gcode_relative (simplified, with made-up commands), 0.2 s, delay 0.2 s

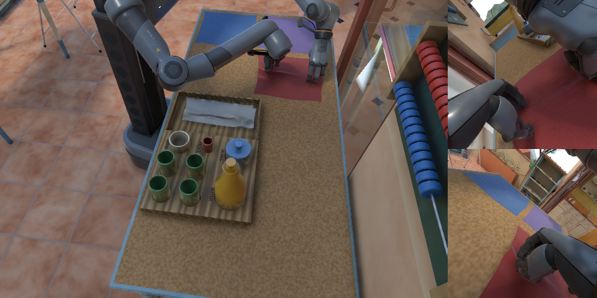R 522 14 16, 0 0 -100, -25 97 0, 5, tips 22 44 119, 25 65 124, 6 66 124, -13 40 67. L 683 52 17, 1 0 -100, -26 97 0, 38, tips 17 -18 124, 26 -73 125, 6 -73 124, -13 -40 67. Base. Camera 736 -952 836, -22 54 -81, 92 39 0

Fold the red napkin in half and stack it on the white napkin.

T1 G91 G1 X0.0 Y0.0 Z0.0 A0.0 B0.0 C0.0 S22.8
T1 M100 (thumb) 0.2 -0.9 0.0
T2 G91 G1 X0.0 Y0.0 Z0.0 A0.0 B0.0 C0.0 S23.3
M100 (base) -0.1 0.0 0.0
